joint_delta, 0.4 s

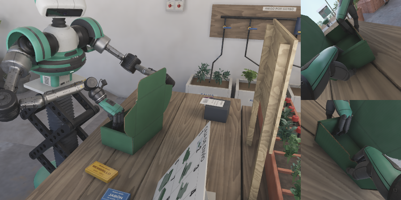R joints 41 55 -56 129 27 -73 55, 443 -134 824, 1 0 -100, 98 17 1, 0, tips 15 39 124, 21 53 126, 4 49 125, -12 45 121, -28 48 110. L joints 60 17 -52 61 93 -77 -69, 531 2 801, -12 -17 -98, 11 98 -18, 8, tips 17 -38 123, 20 -59 124, 4 -62 124, -12 -61 121, -28 -65 109. Torso joints 230. Base. Camera 1022 -994 1406, -39 82 -41, 90 43 0

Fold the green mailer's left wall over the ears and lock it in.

R499497497494502504497500t500533483i498475487m500496498r501499500l500500500 L495509495531483518523510t498508500i501491501m500493501r500492501l499493500 B500500500
